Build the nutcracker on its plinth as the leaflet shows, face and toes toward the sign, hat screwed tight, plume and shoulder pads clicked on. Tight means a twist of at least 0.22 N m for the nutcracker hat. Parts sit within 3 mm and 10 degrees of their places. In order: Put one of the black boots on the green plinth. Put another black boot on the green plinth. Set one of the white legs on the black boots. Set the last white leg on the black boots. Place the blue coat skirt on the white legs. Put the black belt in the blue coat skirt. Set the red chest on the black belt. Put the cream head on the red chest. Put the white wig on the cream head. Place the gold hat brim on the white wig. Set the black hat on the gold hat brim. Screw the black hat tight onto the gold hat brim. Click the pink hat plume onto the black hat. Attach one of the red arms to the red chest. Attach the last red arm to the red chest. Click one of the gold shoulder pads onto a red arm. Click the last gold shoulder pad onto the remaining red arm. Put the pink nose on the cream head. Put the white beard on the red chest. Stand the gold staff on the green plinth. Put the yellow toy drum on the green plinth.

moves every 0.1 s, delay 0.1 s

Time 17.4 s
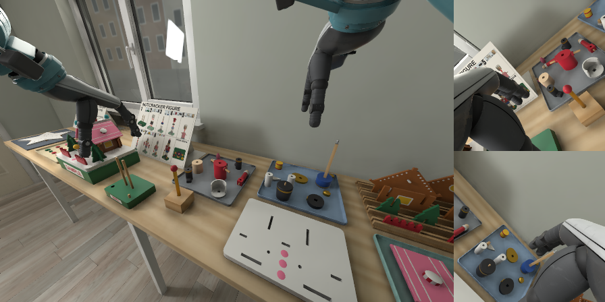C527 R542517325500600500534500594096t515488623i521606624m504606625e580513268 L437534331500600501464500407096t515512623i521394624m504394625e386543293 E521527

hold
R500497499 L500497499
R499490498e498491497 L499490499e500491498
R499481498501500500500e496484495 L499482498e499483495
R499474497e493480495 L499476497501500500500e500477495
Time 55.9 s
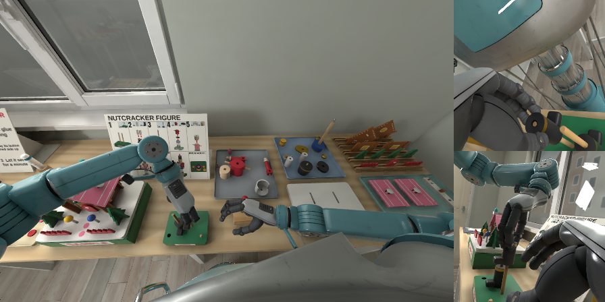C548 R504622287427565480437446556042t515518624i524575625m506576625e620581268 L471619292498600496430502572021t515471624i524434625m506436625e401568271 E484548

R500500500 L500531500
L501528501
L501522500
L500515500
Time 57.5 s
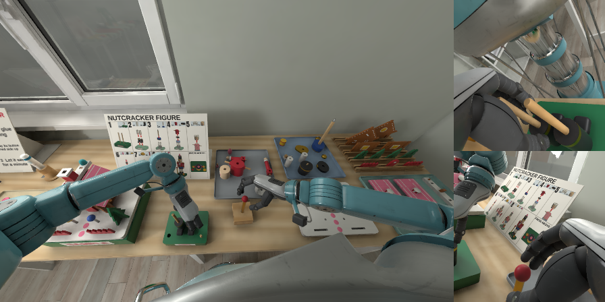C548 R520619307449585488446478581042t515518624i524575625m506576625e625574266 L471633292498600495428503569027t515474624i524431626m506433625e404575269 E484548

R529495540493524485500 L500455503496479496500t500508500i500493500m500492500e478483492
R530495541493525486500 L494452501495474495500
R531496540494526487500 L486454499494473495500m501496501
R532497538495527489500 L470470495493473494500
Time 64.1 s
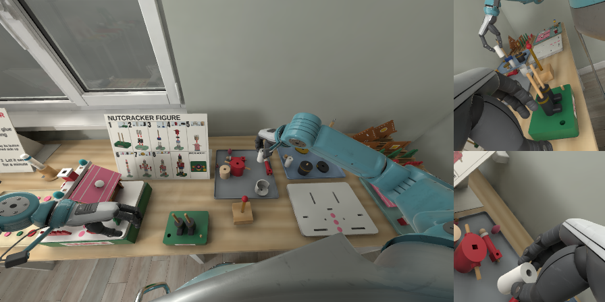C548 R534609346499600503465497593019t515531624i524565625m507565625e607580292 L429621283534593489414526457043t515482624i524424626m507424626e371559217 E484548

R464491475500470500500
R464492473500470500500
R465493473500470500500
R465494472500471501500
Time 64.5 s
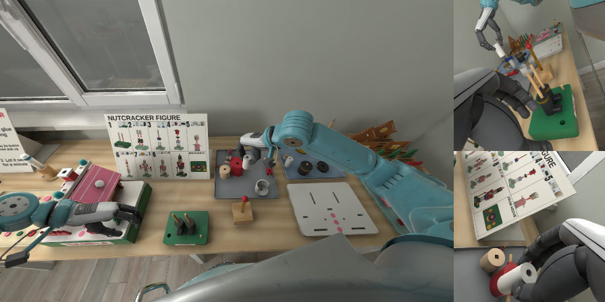C548 R518605335499600502427497569019t515531624i524565625m507565625e603580297 L429621283534593489414526457043t515482624i524424626m507424626e371559217 E484548

R466494472500471501500
R467494471500470500500
R468494471500470500500
R467495471500470500500
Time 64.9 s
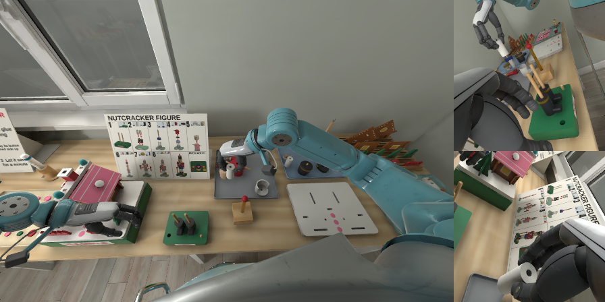C548 R503603322497600502405497531019t515531624i524565625m507565625e593581303 L429621283534593489414526457043t515482624i524424626m507424626e371559217 E484548

R467495470500471500500
R467495469500471500500
R467495470500470500500
R467496471500470500500
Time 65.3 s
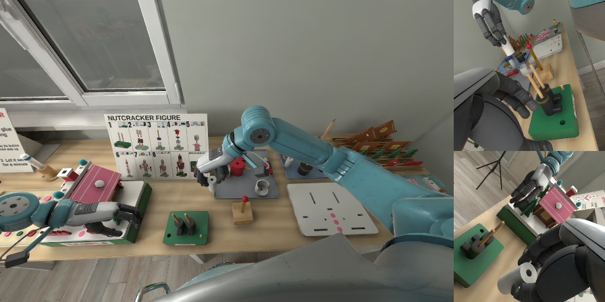C548 R488600309497600501401497487019t515531624i524565625m507565625e579582309 L429621283534593489413526457043t515482624i524424626m507424626e371559217 E484548

R468498471500471500500
R469501471500472500500
R471505474500473500500
R482512483500479500500
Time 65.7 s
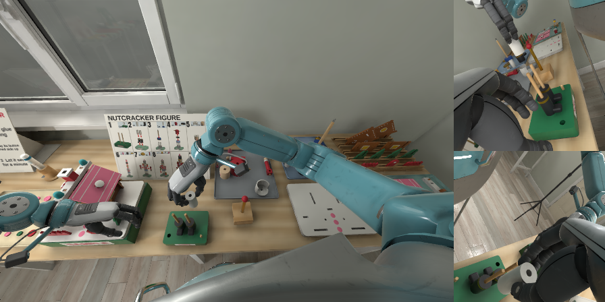C548 R475600296497600500416498446019t515531624i524565625m507565625e560581313 L429621283534593489413526457043t515482624i524424626m507424626e371559217 E484548

R493517493500486501500
R500513499500493501500
hold
hold
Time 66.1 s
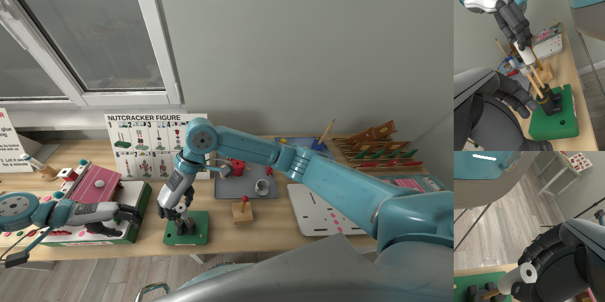C548 R470605291497600500430498428019t515531624i524565625m507565625e553582312 L429621283534593489414526457043t515482624i524424626m507424626e371559217 E484548

hold
R499502502
R499504503
R500504502
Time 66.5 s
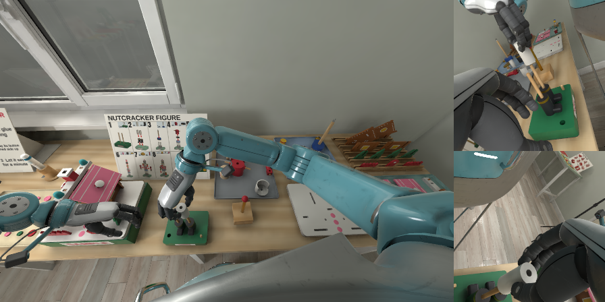C548 R470606292497600500431498428019t515531624i524565625m507565625e553582312 L429621283534593489414526457043t515482624i524424626m507424626e371559217 E484548

R500503501
R500502501
R500502500
R500502500
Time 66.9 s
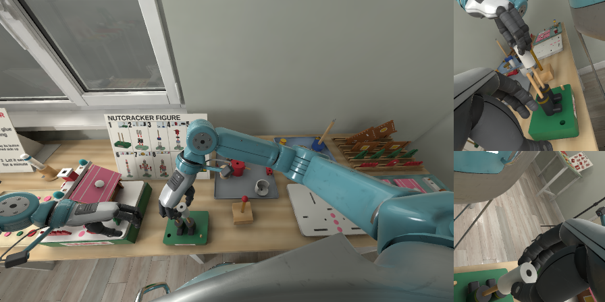C548 R470607292497600500431498428019t515531624i524565625m507565625e553583312 L429621283534593489414526457043t515482624i524424626m507424626e371559217 E484548

R500501499
R500501499
hold
R501501500
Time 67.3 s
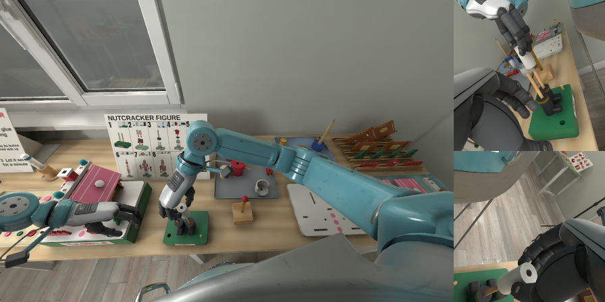C548 R470608292497600500431498428019t515531624i524565625m507565625e553583311 L429621283534593489414526457043t515482624i524424626m507424626e371559217 E484548

hold
hold
R500500501t500512497m499493497
R500502501499500500500
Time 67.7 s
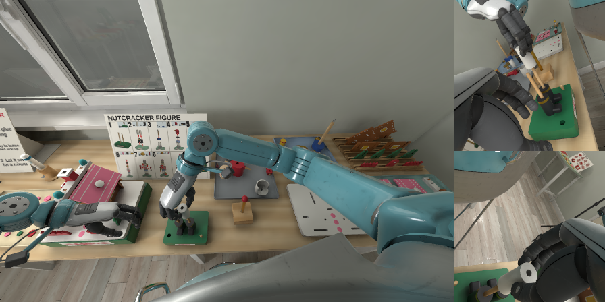C548 R470608292497600500431498428019t515531624i524565625m507565625e553583311 L429621283534593489414526457043t515482624i524424626m507424626e371559217 E484548

R500503500
hold
hold
hold
R499510499501500500500
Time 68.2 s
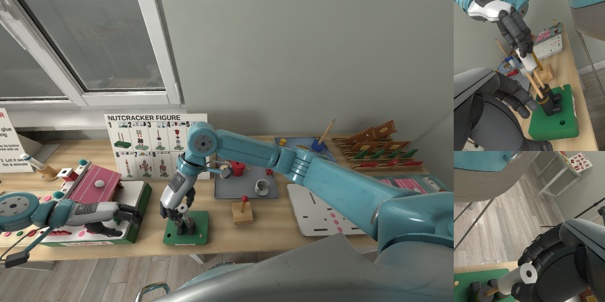C548 R470609292497600499431497428019t514530624i524565625m506564624e554583311 L429621283534593489414526457043t515482624i524424626m507424626e371559217 E484548

R499520499
R500528500
R500530500501500499500
R499526500
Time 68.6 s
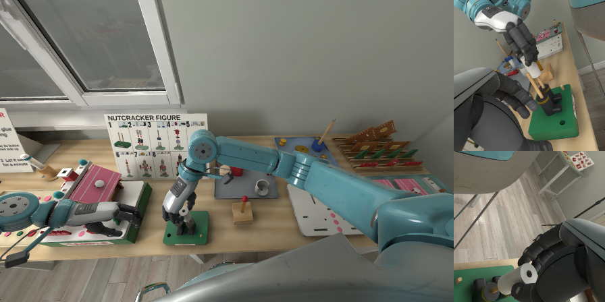C548 R470614292497600500431498428019t514530624i524565625m506564624e555586309 L429621283534593489414526457043t515482624i524424626m507424626e371559217 E484548

R499518500
R500511499
R500506500
R500502500
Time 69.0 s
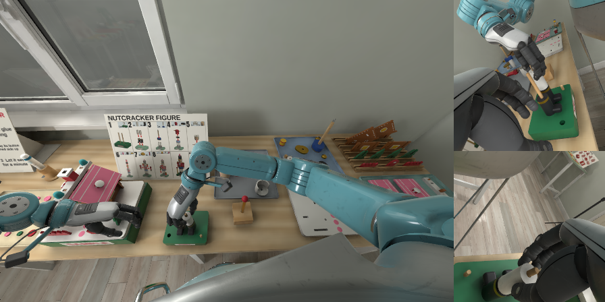C548 R470625292498600501431499428019t514530624i524565625m506564624e555589307 L429621283534593489414526457043t515482624i524424626m507424626e371559217 E484548

Rt502513496m500494498
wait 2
Rt501507498i499497499m500497499
Rt499500500i500499500m500499500
Rt500499500i500501500m500501500
Rt500499500i500502500m500502500
Rt500498500i500503500m500503500
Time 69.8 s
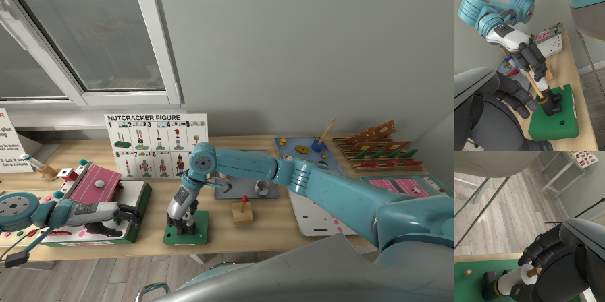C548 R470625292498600501431499428022t514528624i524565625m506565625e555589307 L429621283534593489414526457043t515482624i524424626m507424626e371559217 E484548

Rt500498500i500503500m500503500
Rt501491500i500508500m500508500
R500500500t501492500i500506500
Ri500505500
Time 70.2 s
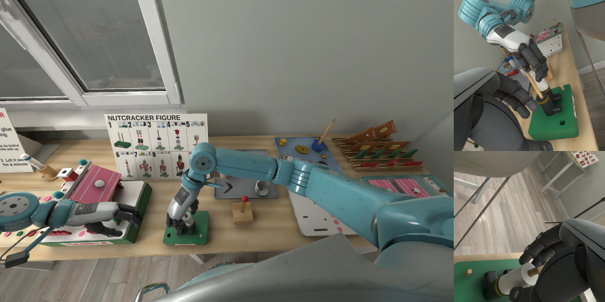C548 R470625292498600501431499428033t515523624i524571625m506571625e555589307 L429621283534593489414526457043t515482624i524424626m507424626e371559217 E484548

hold
R504495497
R510487490
R519481490500504500500
